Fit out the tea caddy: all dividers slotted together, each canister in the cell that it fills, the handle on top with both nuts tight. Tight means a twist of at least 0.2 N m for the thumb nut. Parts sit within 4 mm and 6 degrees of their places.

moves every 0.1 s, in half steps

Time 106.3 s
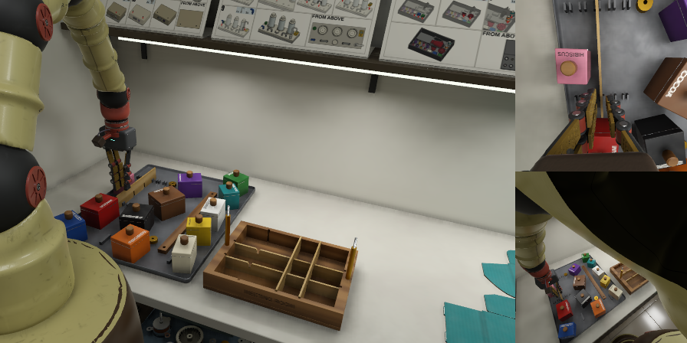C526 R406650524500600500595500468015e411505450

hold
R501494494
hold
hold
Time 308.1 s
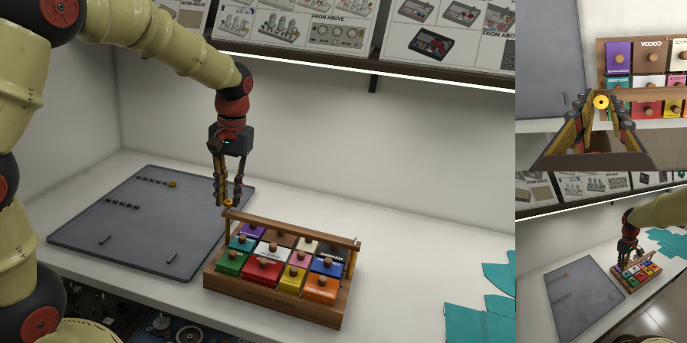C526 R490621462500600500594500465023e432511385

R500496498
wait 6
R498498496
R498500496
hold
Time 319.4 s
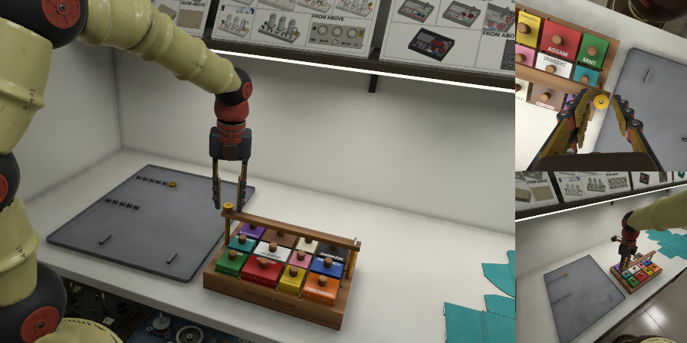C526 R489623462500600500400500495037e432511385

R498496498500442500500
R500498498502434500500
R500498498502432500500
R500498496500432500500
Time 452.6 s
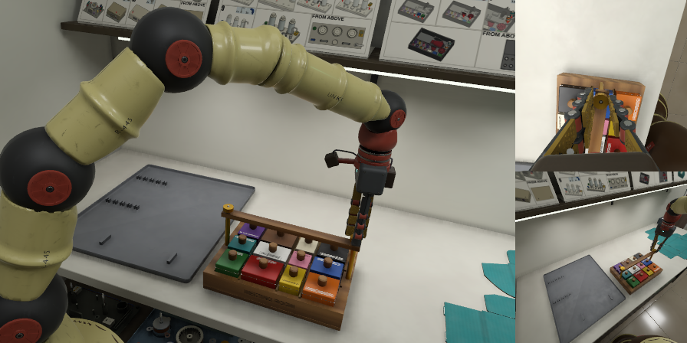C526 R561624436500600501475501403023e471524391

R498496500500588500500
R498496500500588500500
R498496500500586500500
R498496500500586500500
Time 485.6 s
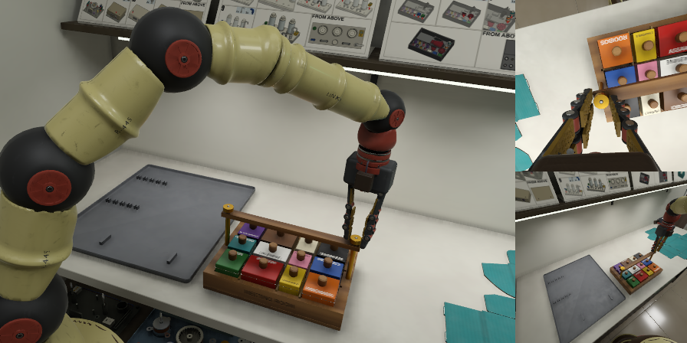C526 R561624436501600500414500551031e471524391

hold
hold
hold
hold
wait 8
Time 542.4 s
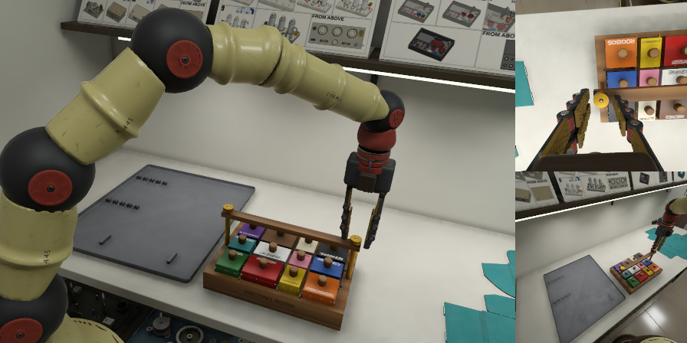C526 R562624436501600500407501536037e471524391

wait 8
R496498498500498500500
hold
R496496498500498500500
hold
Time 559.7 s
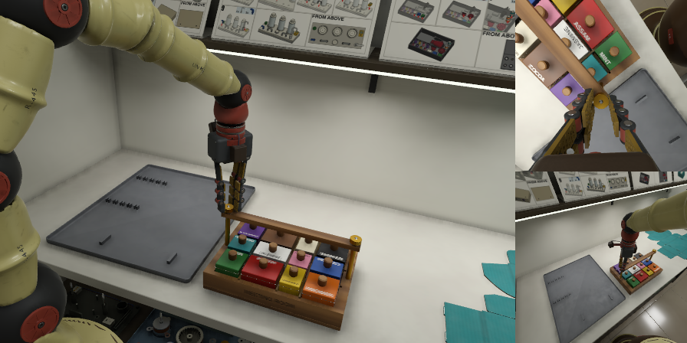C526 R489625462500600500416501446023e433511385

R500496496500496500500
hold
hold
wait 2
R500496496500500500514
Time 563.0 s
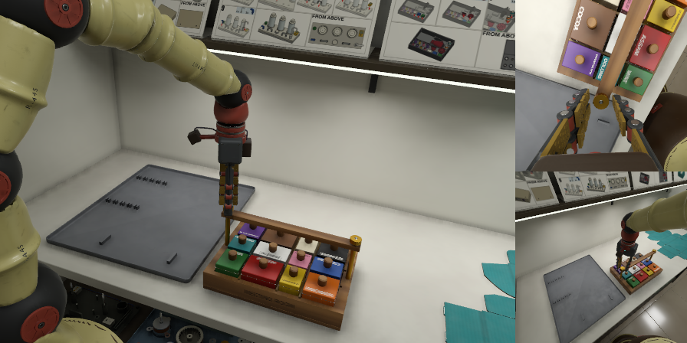C526 R489625462500600500505500400037e433511386

hold
hold
hold
R500498496500500500463
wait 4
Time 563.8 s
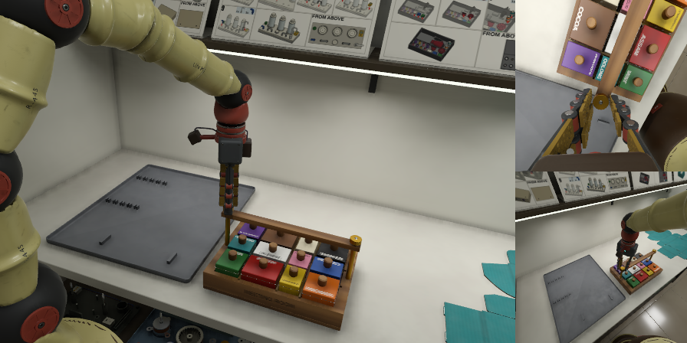C526 R490625462500600500505500400024e433511386

hold
hold
hold
hold
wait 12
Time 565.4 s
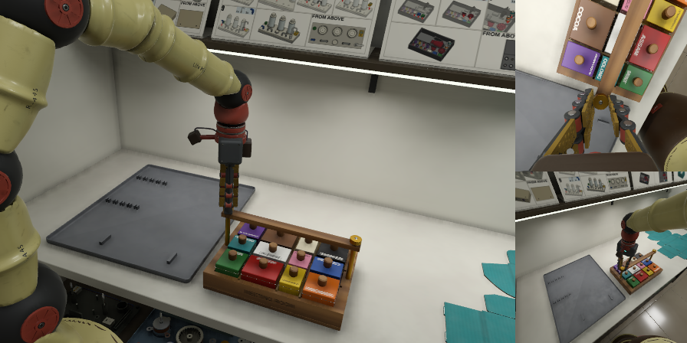C526 R490625462500600500505500400023e433511386

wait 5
R500496498502504500500
R500496498502512500500
R500496498500520500500
R500496496500524500500
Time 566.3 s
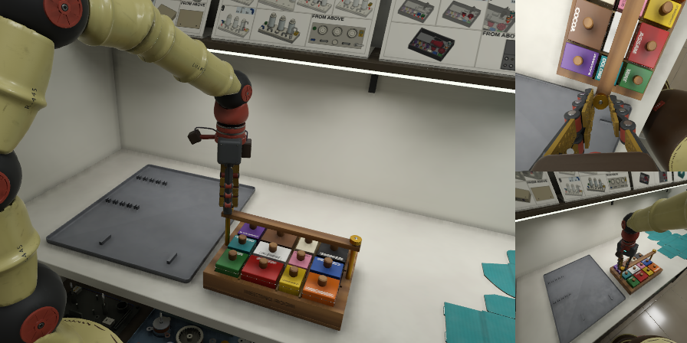C526 R489625462500600500499500400023e433511386

R500496496500524500500
R500496496502524500500
R500496496500522500500
R502496496500516500500
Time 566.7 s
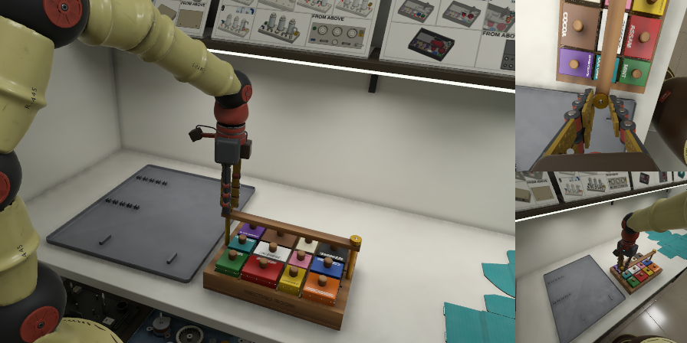C526 R489625462500600500483500401023e433511385

R500496496500512500500
R500496496500510498500
R498496496500510498500
R498496496500508500500
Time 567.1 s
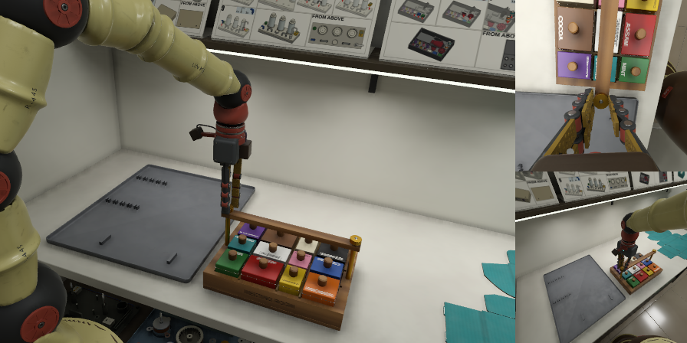C526 R489625462500600500477500403023e433511385

R500496496500508500500
R500496496500510500500
R500496496500510500500
R500496496500510500500
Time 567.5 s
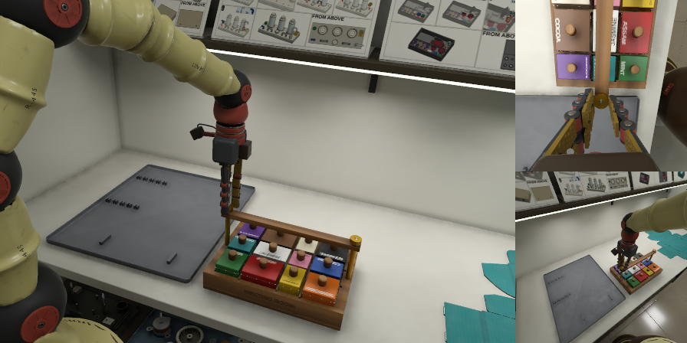C526 R489625462500600500472500404023e433511385

R498496498500510500500
R498496498500510500500
R498496498500510500500
R500496498500498500500
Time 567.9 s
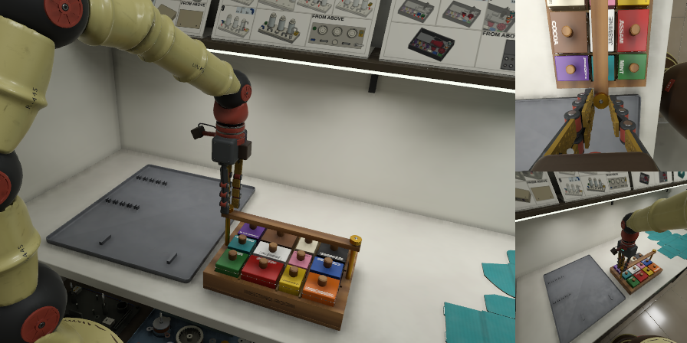C526 R489625462500600500467500406023e433511385

R500496498500496500500
hold
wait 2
R500496496500500500515
R500496498500500500514
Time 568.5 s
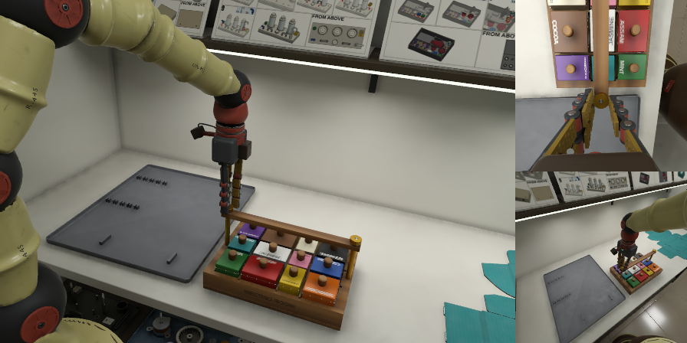C526 R489625462500600500468500405023e433511386

hold
hold
R498498496
hold
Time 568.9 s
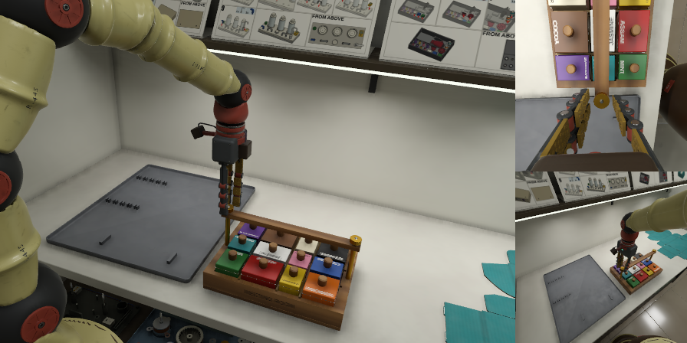C526 R489625462500600500468500405037e433511386

hold
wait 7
R500496496502500500496
R502496496
hold
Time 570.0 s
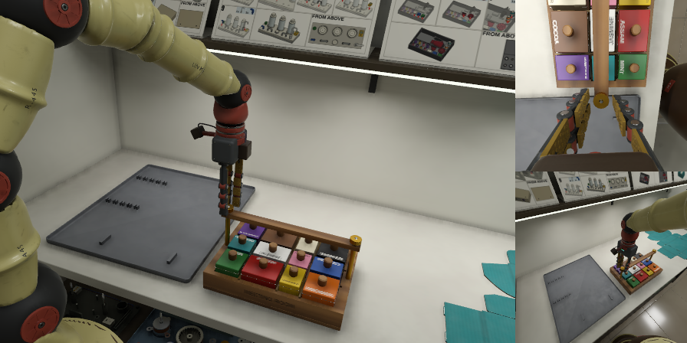C526 R489625462500600501468501405036e433511385

R500496496500500500506
R500496496500500500514
hold
hold
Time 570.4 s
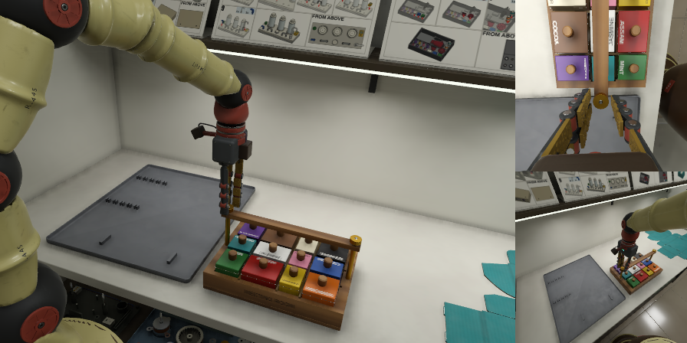C526 R489625462500600500469500405033e433511385

hold
R500498498500500500492
hold
hold
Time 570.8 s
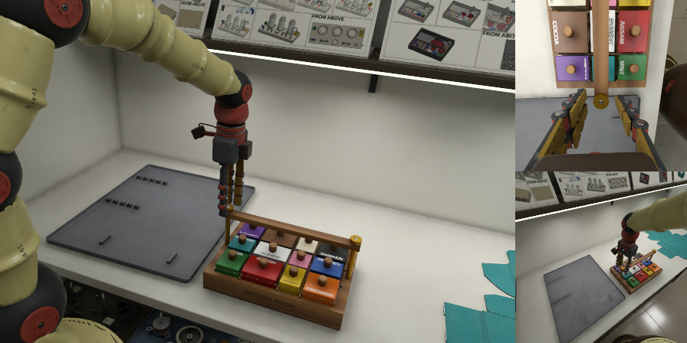C526 R489625462500600500468500405047e433511386

hold
hold
hold
R498496496500500500464
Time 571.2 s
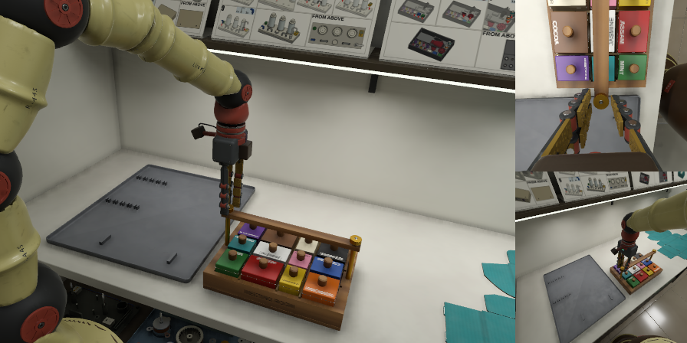C526 R489625462500600500469500405033e433511385

hold
hold
hold
hold
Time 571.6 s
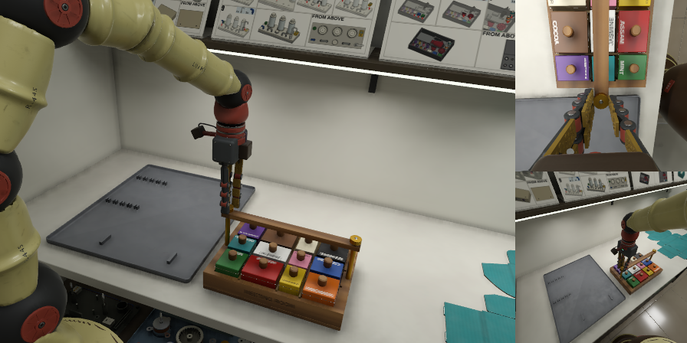C526 R489625462500600500468500405023e433511385

hold
hold
R500496498
hold
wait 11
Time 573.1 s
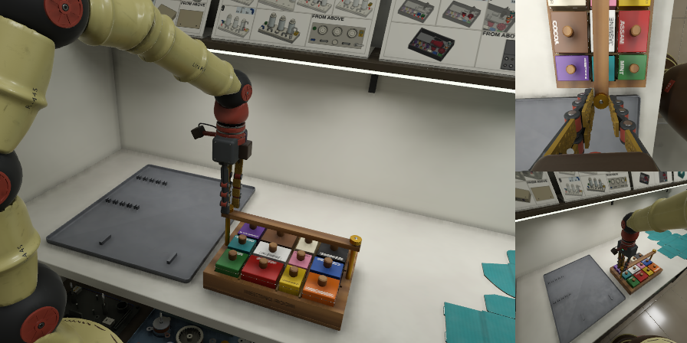C526 R489625462500600500468500405023e433511386

R500496496500506500500
R500496496500518500500
R500496496500530500500
R500496498500532500500
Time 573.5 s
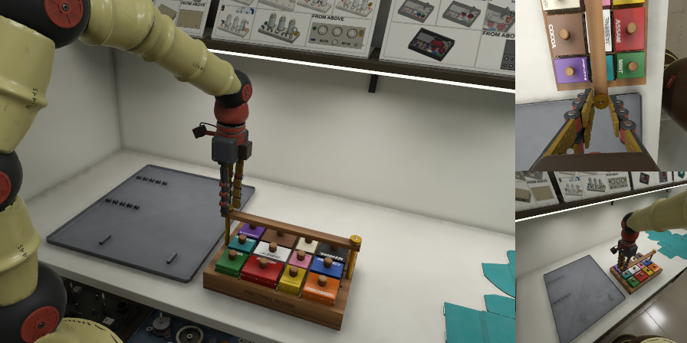C526 R489625462500600500459500409023e433511386

R500496496500496500500
hold
hold
hold
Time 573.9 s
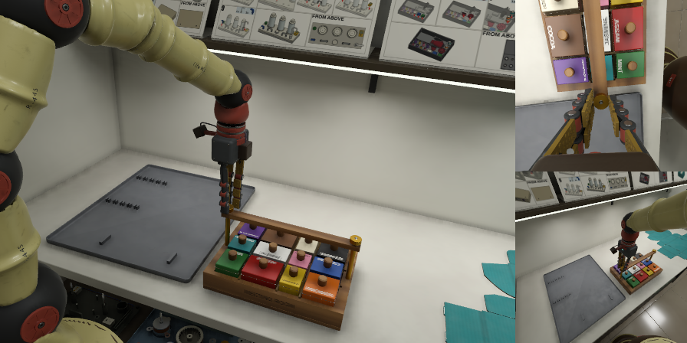C526 R489625462500600500461500408023e433511386

hold
R500496496500500500515
R500496496500500500514
hold
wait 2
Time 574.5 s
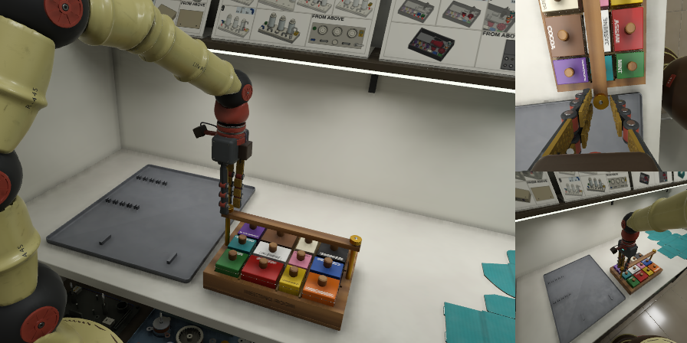C526 R490624462500600500461500408034e433511386

hold
hold
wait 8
R498498498500498500500
hold
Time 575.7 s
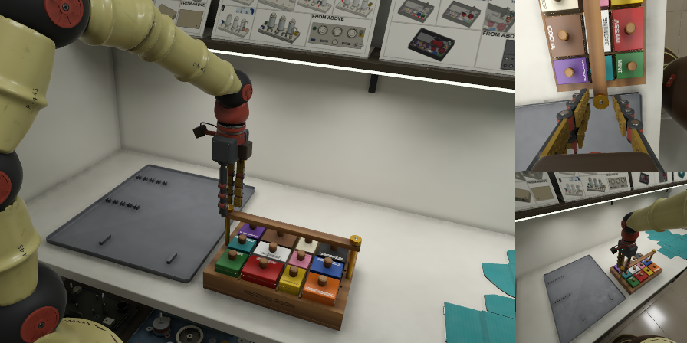C526 R489625462500600500461500408037e433511386

R498498498500498500500
R500496498
hold
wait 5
R500498496502500500462
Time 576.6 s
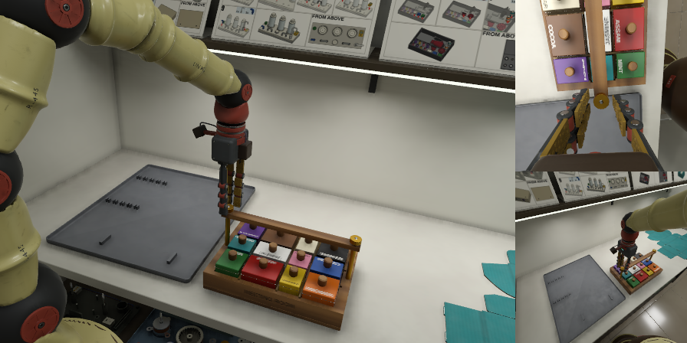C526 R489625462500600500462500408037e433511386

hold
hold
R498496498
hold
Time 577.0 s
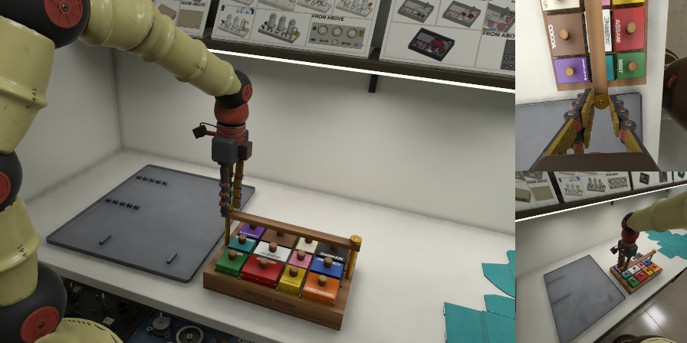C526 R489625462500600500462500408024e433511385

hold
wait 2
R500496496
hold
hold
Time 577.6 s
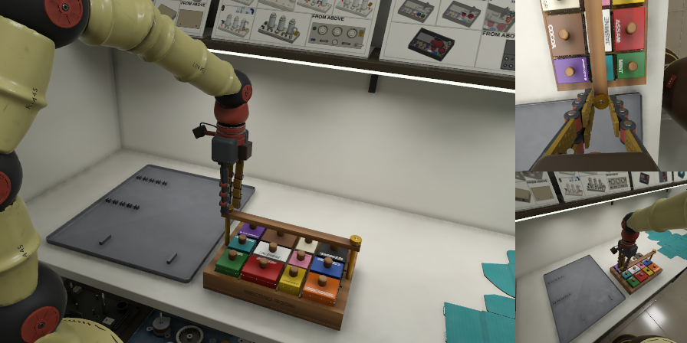C526 R489625462500600500462500408023e433511385

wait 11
R500496498
hold
hold
hold
R500496498500504500500
R500496498500512500500
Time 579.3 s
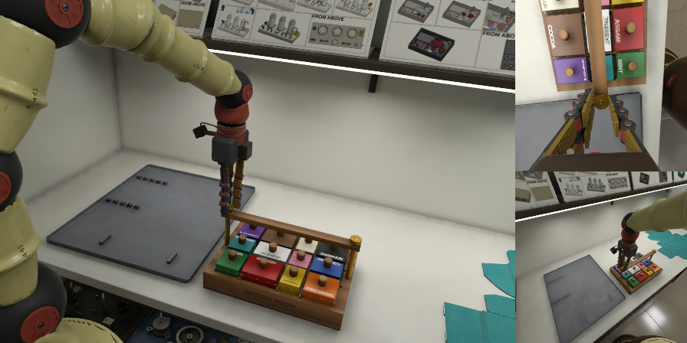C526 R489625462500600500460500408023e433511386

R500496498500520500500
R498496498500524500500
R498496498500526500500
R500496498500492500500
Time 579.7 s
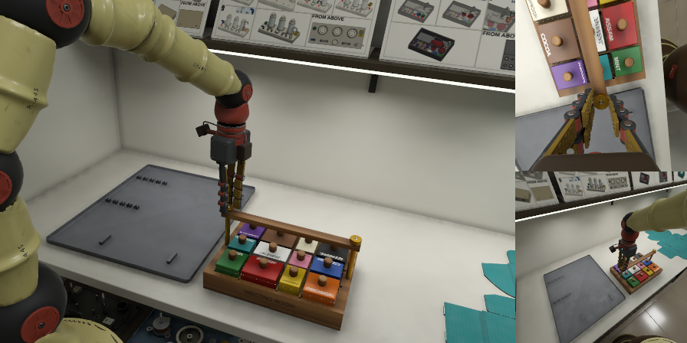C526 R489625462500600500448500415024e433511386

hold
hold
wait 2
R498496498502500500514
hold
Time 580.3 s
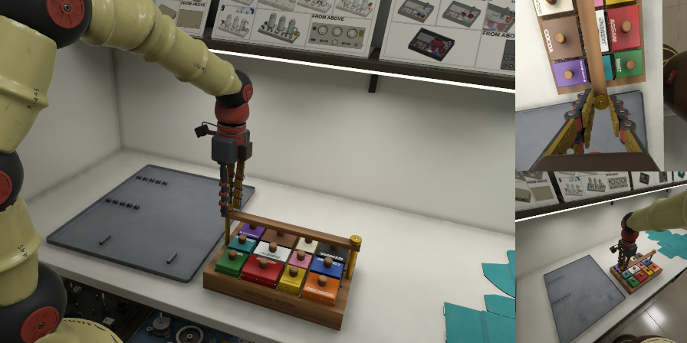C526 R490625462500600500455500411023e433511386

hold
hold
hold
hold
